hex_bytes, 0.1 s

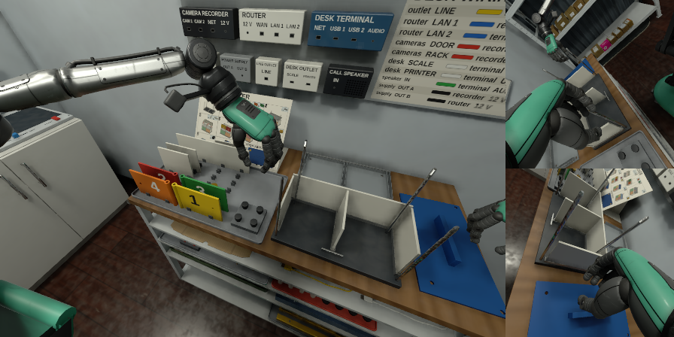R 501 420 227, 0 100 0, -70 0 71, 25, tips 15 27 124, 21 67 126, 4 67 125, -12 67 122, -27 70 109. L 5 294 345, 5 100 2, -90 4 43, 25, tips 15 -27 125, 21 -67 126, 4 -67 126, -12 -67 122, -28 -69 110. Base. Head 15 40. Camera 613, -1 67 75, 100 1 0

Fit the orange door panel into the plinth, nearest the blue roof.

7FC801802800800800BF48008008008008008008008008008008008008008008007FC800802800800800BCA8008008008008008008008008008008008008008008008097FF7FF800800
